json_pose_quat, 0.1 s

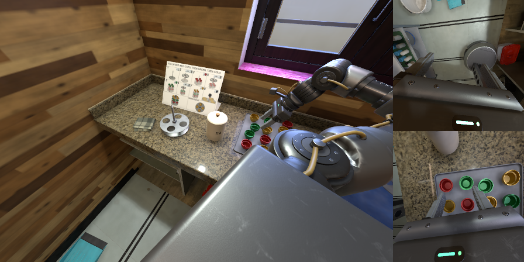R 229 -618 161, 39 19 -90, 44 -90 0, 64. L 337 459 241, 0 0 -100, 0 -100 0, 110. Base. Head -43 47. Camera 108 -54 602, 50 -47 -73, -68 -73 0
{"right": {"position": [0.229, -0.618, 0.161], "rotation": [0.052, -0.949, -0.221, -0.218], "gripper": 0.064}, "left": {"position": [0.337, 0.459, 0.241], "rotation": [0.000, 1.000, 0.000, 0.000], "gripper": 0.110}, "base": [0.000, 0.000, 0.000], "head": [-0.752, 0.819]}

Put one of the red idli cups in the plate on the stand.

{"right": {"position": [0.213, -0.638, 0.110], "rotation": [0.045, -0.953, -0.235, -0.183]}, "head": [-0.750, 0.820]}
